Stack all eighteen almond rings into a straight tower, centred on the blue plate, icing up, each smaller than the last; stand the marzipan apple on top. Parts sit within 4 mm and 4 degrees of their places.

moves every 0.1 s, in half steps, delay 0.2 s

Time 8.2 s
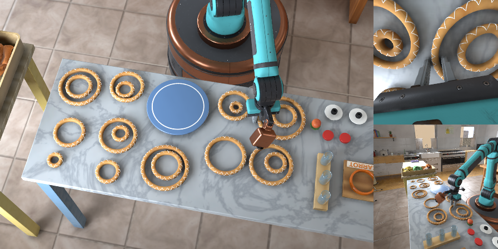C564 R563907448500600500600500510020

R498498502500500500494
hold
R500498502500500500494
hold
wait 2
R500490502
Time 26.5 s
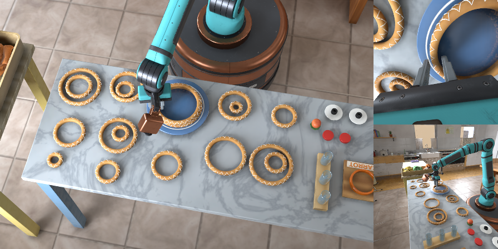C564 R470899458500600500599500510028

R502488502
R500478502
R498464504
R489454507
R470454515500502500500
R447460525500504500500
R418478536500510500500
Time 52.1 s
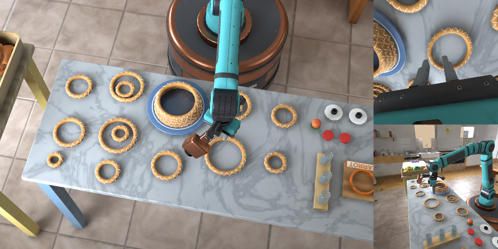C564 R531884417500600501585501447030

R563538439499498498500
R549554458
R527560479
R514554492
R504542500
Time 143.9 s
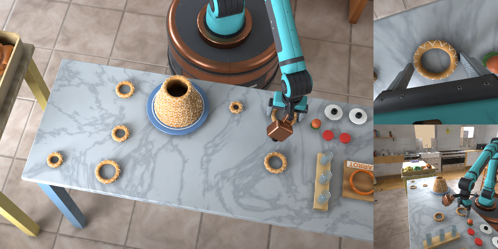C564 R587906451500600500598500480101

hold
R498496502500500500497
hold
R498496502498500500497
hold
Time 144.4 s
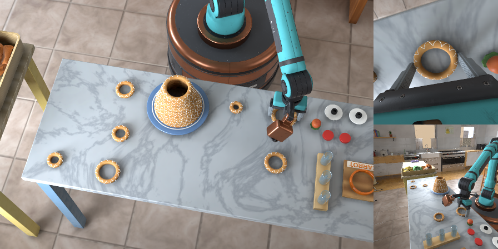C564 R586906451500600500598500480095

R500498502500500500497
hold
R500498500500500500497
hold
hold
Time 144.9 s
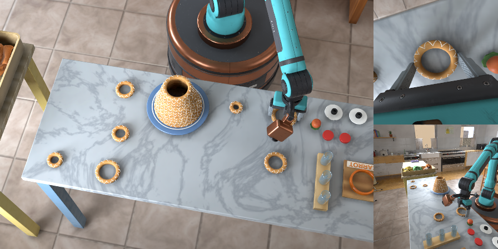C564 R586906451500600500598500480094

R498488502
R498478502500500500497
R498460502
R498448502
R499432504
R499418504
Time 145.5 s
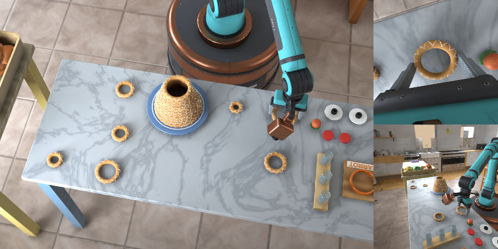C564 R586900451500600500598500480094

R498400502
R498386500500502500500
R498378500500504500500
R494376501500506500500
R475384505
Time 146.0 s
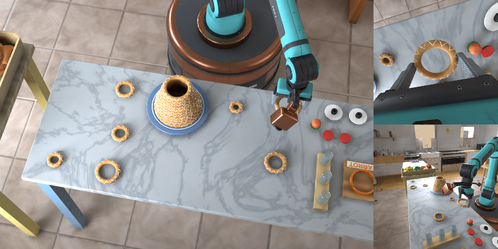C564 R586876451500600500598500479094

R447398510500504500500
R415430514500504500500
R392462513500504500500
R380488515500504500500
R378498514500504500500
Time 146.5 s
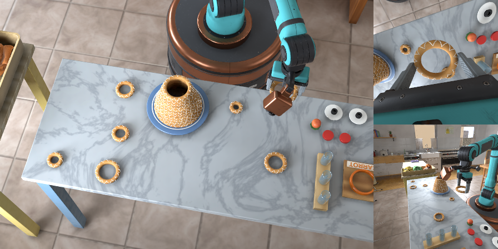C564 R573859453500600500597500476094

R378500517500504500500
R377500518500504500500
R377500519501504502500
R376500518501504502500
R378502516501504502500
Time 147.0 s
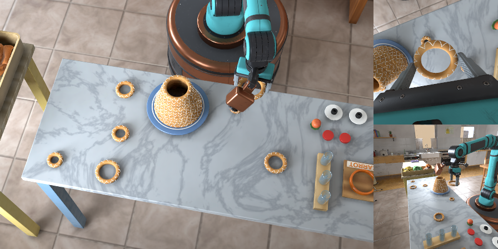C564 R546860456501600500596499473094

R378502517499506502500
R377500516
R377498515499504502500
R377496514500504500500
R378496514500504500500
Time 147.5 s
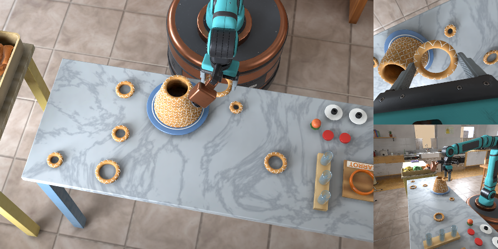C564 R519860459501600500595499469094

R389496514
R403498512
R420504508
R436510505
R459514504
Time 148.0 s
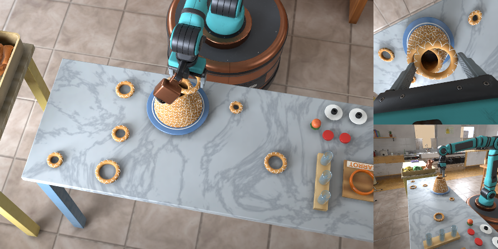C564 R495860462501600500595499468094

R479516501
R494514500
R500512500
R500508500
R503506501
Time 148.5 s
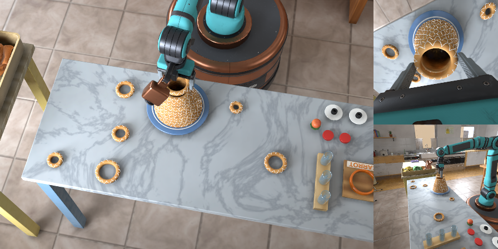C564 R489864462501600500595499468094

hold
hold
R501498502
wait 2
R500500500
R499504498
R501506497
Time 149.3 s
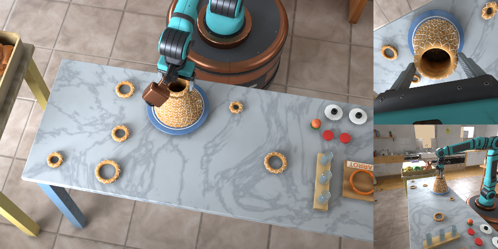C564 R490865462501600500595499468094

R502508499
R503506501
R501504502
hold
R501500502
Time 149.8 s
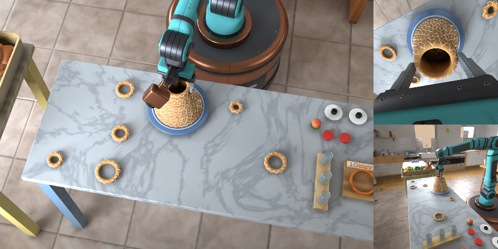C564 R490867461501600500595499468094

R501500502
R501502502
R501498502
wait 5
R501498502500500500514
hold
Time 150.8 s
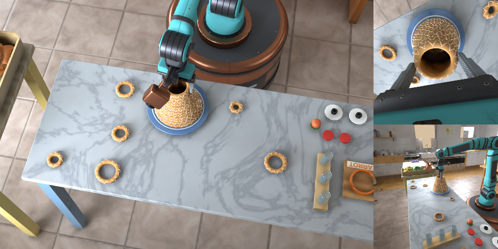C564 R490867461500600500595500468094

hold
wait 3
R501490502500502500497
R500480500
R500464500
R499454498
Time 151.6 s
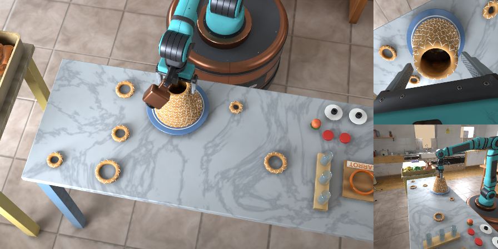C564 R490866461501600500594500467105

R487448488
R470450470
R445468445500498500503
R428486428
R417498419500500500497
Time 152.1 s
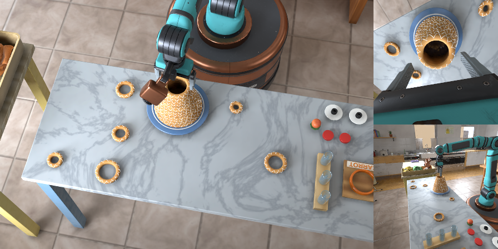C564 R486857458501600500594500467105

R414500417
R417498419
R419498420
R421498419
R423500419
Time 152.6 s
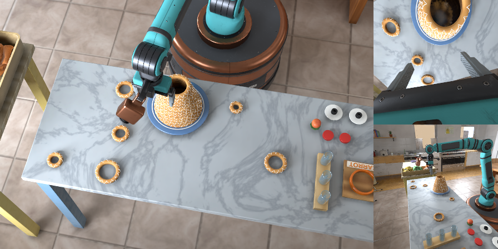C564 R468856440501600500594499467105

R423500419500500500503
R423502419
R421502419499500503496
R419502420499500503500
R417502421
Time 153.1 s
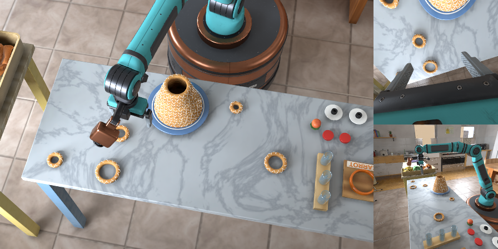C564 R450857421501600500594499467108

R420510422
R431532429
R443556439
R462580458
R479596476
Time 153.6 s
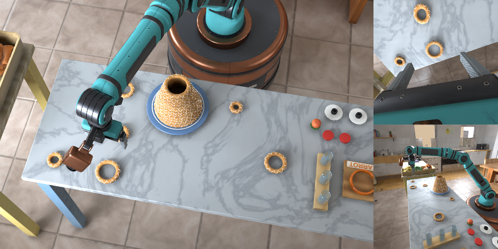C564 R432862402500600500594500467104

R493608492
R500608500
R503602501
R502590499
R502574499
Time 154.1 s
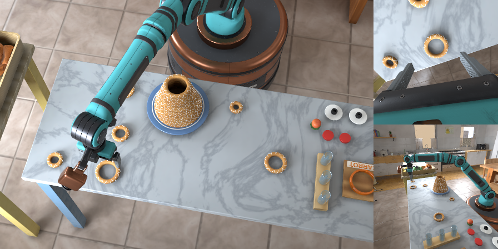C564 R428886399500600500594500467104

R501560502
R501542504
R503526503
R503512501
hold
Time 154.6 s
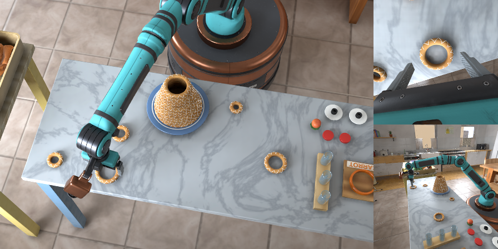C564 R428899399500600500594500467104

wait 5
R502496499
hold
hold
hold
R503498501
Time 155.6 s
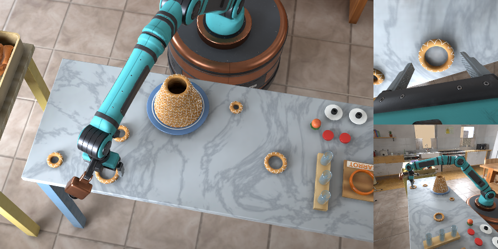C564 R428900399500600500594500467104

R503502501
R504506501
R503510501
R503512501
R503512503
R503510503
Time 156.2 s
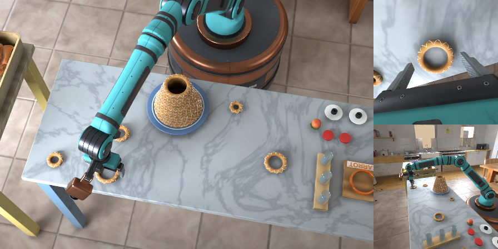C564 R429902399500600500594500467104

R503508501
R502508499
R502510499
R501510502
hold
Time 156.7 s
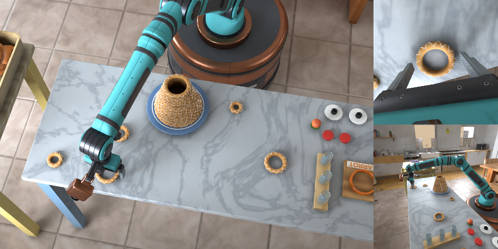C564 R429905399500600500594500467104

hold
R503498501
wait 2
R503496501500500500497
hold
R501496502500500500497
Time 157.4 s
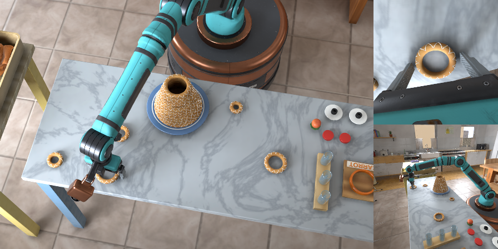C564 R429906399500600500594500467101

hold
R501498502500500500497
hold
R503498501500500500497
hold
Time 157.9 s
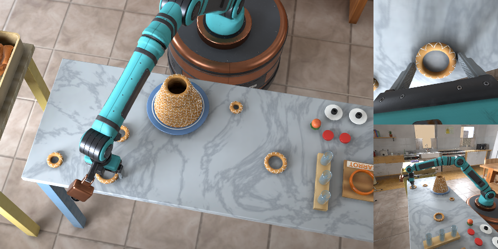C564 R429906399500600500594500467095

R503496501500500500497
hold
R502496499500500500497
hold
R503496501500500500497
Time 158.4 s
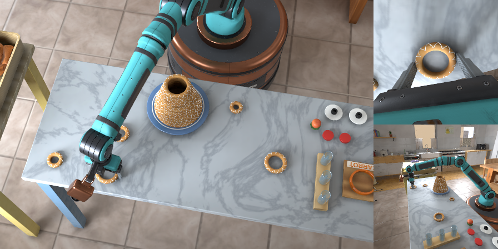C564 R429906399500600500594500467086

hold
R501496502500500500497
R501498502500500500497
hold
R503498501498500501497
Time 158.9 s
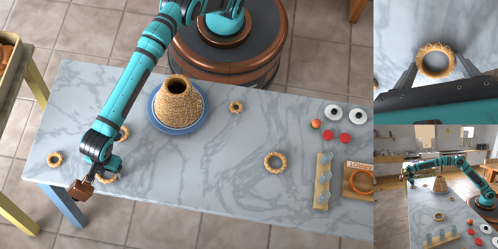C564 R429906399501600500594499467086

hold
hold
R503496501500500500500
R503492501
R503486501
R501472502
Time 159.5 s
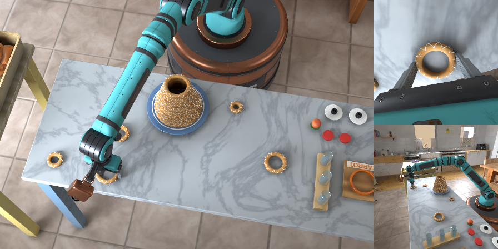C564 R429906399500600500594500467086

R501458502
R503442501
R502428499
R502412499
R500396500
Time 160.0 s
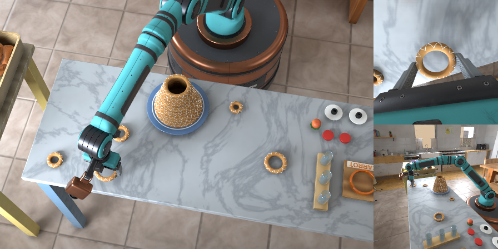C564 R429897399501600500594499467086

R503386501
R504384501
R508386506
R513386512
R528398531
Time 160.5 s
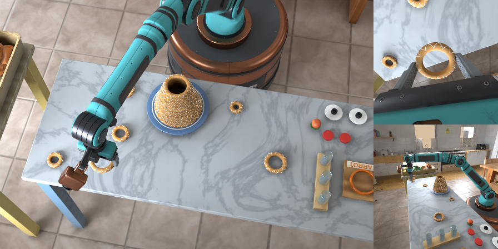C564 R429873399500600500594499467086

R547420549
R566450568
R577474581
R584490587
R584496589
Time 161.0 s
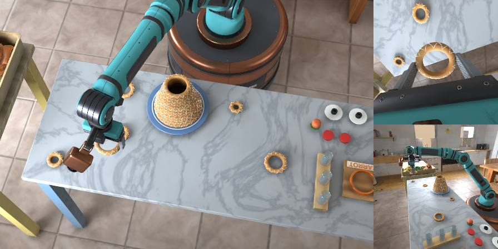C564 R441857412500600500594500467086

R584496587
R581496586
R580498584
R582498583
R584498583
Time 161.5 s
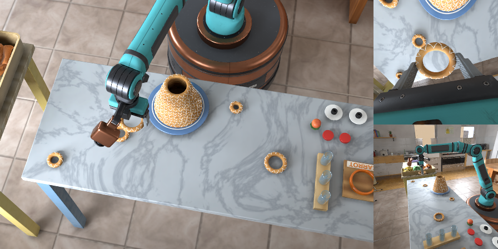C564 R459858431500600500594500467086

R583498585
R581498586
R581496584
R577496579
R570498573
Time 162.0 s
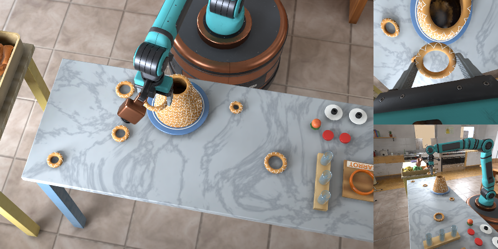C564 R476858447500600500594500467086

R560502562
R549506548
R534510535
R518514521
R508514510
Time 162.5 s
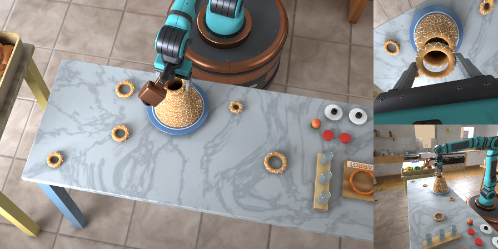C564 R489859460500600500594500467086

R501514504
R501510502
R501508502
hold
R501500502
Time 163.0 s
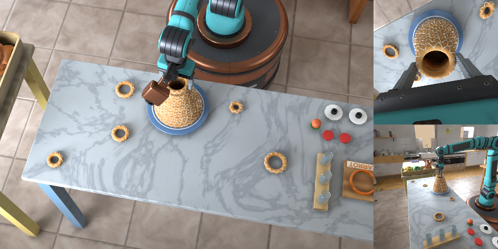C564 R490863461500600500594500467086

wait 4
R501500502
R501502502
R501504502
R501504502
hold
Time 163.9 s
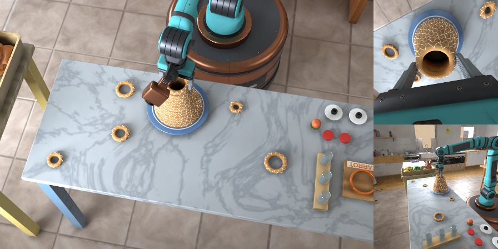C564 R490863461500600500594500467086

R501500502
R501500502
R501502502
R501502502
R499502503
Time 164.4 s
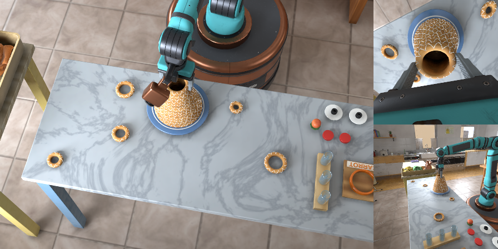C564 R490864461500600500594500467086

hold
R501502502
R501498502
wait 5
R501498502500500500514
hold
hold
hold
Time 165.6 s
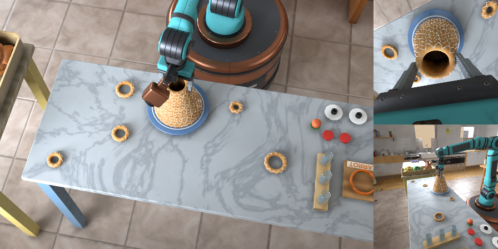C564 R489865461500600500594500467099

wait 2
R503488501500500500497
R503478501
R503462501
R506452498
R519448487
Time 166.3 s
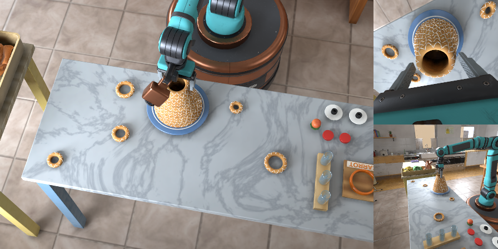C564 R490862461500600500594500467097

R539454473
R567470455
R589488446
R603498436
R604498434500502500500
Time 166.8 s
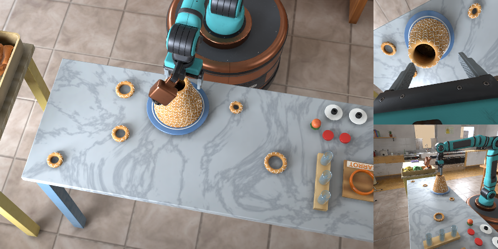C564 R500854454500600500594500467097

R602496435
R602498434
R602496436499502498500
R602498436
R602496435499504498500
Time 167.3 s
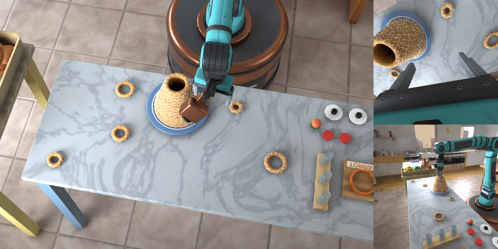C564 R523854439500600500594500466097

R604498434
R604496436
R603498438
R601498438499502498500
R602500437
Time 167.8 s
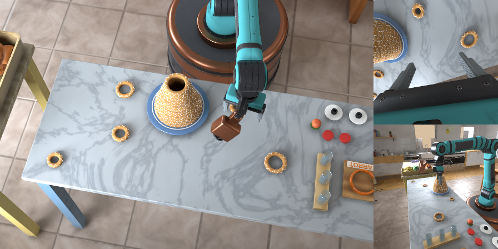C564 R549853423500600500593500464097

R602504437499504498500
R599512440
R586536447
R573562456500502500500
R546592470
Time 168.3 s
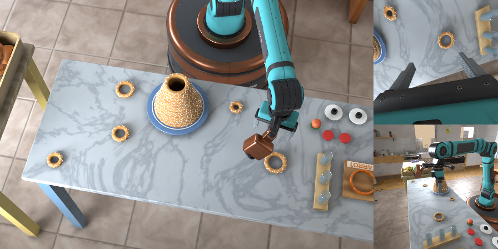C564 R569856410500600500593500462097

R523608487
R504616498497502499500
R500616504
R500608504
R499596503500502500500
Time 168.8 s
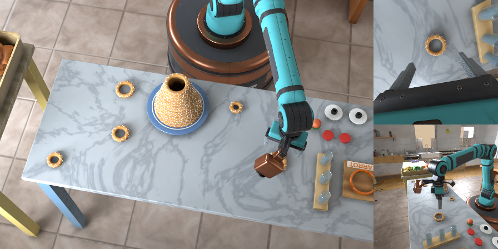C564 R575880406500600500592500461097

R498576501
R498560501
R498542501
R499528503
R498514501
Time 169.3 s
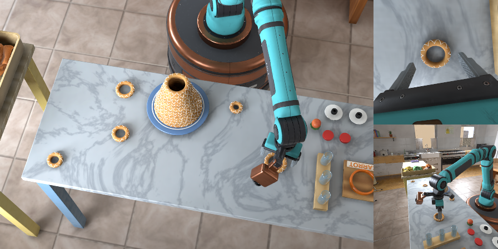C564 R575898406500600500592500460097

hold
hold
R499496503
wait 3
R497496503
hold
hold
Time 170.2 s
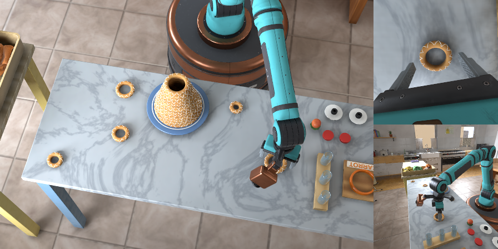C564 R575900406500600500592500460097

hold
R498498501
R499502503
R499506503
R501508502
R501508502
R499510503
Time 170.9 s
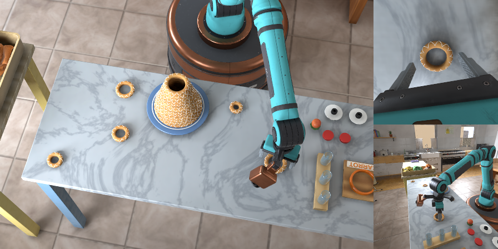C564 R574901406500600500592500460097

R499510503
R499510503
R500510500
R499510503
R498508501
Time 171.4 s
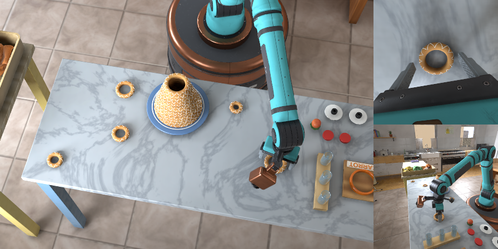C564 R575904406500600500592500460097

R499504503
hold
hold
hold
R499498503500500500497
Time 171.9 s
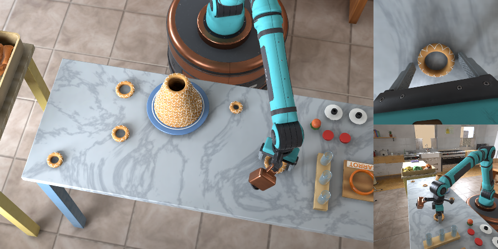C564 R575906406500600500592500460097

hold
R499498503500500500497
R500496500
R500496500499500498497
hold
R499496503500500500497
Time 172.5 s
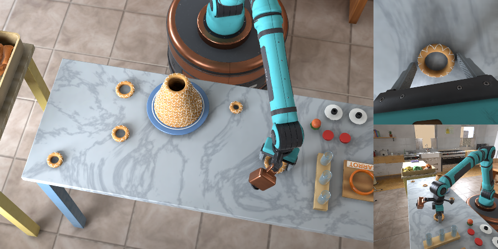C564 R575906406500600500592500460088

hold
R499496503500500500497
hold
R499498503500500500497
hold
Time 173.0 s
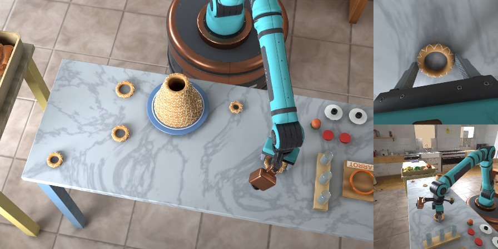C564 R575906406500600500592500460082

R499498503500500500497
hold
R499496503498500501497
hold
R501496502500500500497
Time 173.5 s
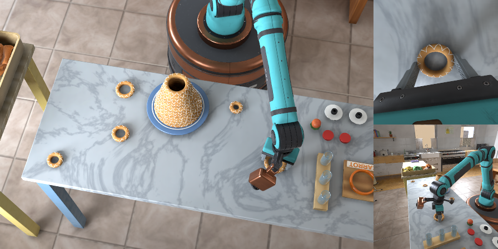C564 R575906406500600500592500460076

R498496501500500500497
hold
R499496503500500500497
hold
hold
